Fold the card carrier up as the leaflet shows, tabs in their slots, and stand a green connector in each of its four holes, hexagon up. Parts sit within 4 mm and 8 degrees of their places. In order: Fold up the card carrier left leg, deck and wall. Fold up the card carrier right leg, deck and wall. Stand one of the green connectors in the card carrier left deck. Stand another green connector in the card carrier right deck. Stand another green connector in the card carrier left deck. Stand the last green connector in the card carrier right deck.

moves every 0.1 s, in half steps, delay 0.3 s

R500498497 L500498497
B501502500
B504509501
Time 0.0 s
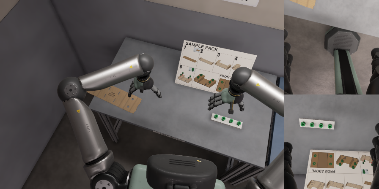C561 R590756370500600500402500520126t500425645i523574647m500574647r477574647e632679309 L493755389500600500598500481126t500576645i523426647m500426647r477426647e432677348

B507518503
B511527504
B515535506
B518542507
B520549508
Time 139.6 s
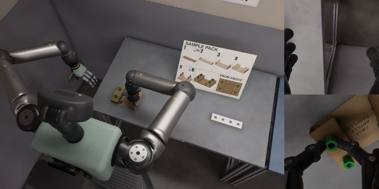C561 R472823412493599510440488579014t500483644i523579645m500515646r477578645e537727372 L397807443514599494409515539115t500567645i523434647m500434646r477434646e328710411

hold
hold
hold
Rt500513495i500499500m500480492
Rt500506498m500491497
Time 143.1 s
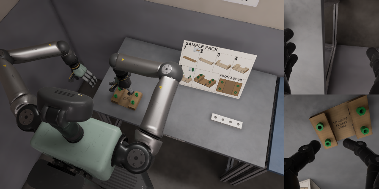C561 R463794416500600500424500564035t500473645i523600631m500526646r477602630e522697377 L397807443514599494409515539115t500567645i523434647m500434646r477434646e328710411

hold
hold
hold
hold
hold
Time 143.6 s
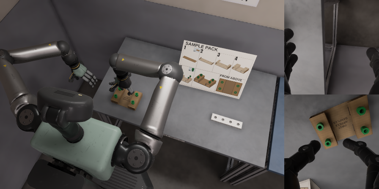C561 R464794416500600500424500565035t500473645i523600631m500526646r477602630e522697377 L397807443514599494409515539115t500567645i523434647m500434646r477434646e328710411

hold
hold
hold
hold
hold
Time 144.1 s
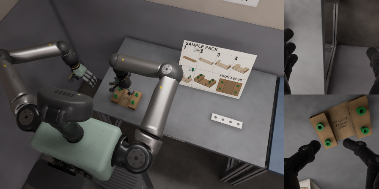C561 R464794416500600500424500565035t500473645i523600631m500526646r477602630e522697377 L397807443514599494409515539115t500567645i523434647m500434646r477434646e328710411

done
